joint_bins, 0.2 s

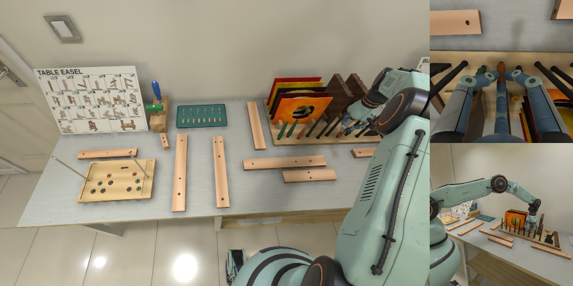R joints 31 62 51 3 63 -98, 573 -346 89, 0 0 -100, 41 91 0, 8, tips 0 -13 147, 11 7 147, -8 4 146. Torso joints 302. Base. Camera 40 213 742, 54 3 -84, 5 -100 0

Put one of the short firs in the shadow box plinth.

128 127 127 128 130 128 0 128 128 128 128 126 128 128 128 128 128 128 128 128
